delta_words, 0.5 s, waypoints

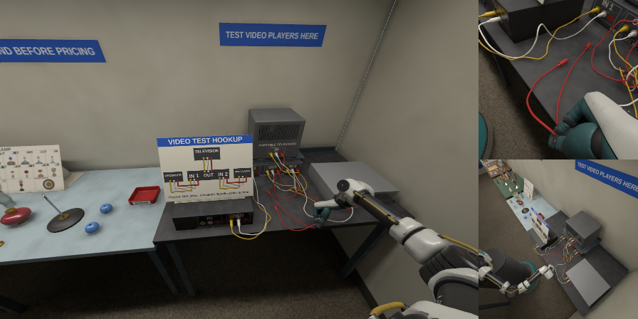R 352 629 425, -16 90 -42, -57 26 78, 0, tips 15 44 125, 17 50 125, 7 45 63, -10 43 56, -22 42 51. Base. Head -21 32. Camera 688, 0 56 83, 100 -1 0

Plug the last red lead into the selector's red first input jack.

R down 20 cw 2t503520492i504482492m500500500r501500500l500500500 B500500500
